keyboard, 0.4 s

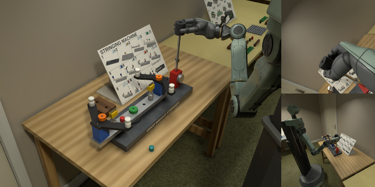R 189 525 1236, -95 2 -31, -31 8 95, 40, tips 14 27 148, 27 85 150, 5 87 150, -16 74 145. Base. Camera 895, 0 59 81, 100 -1 0

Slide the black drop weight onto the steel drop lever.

> f9 x15
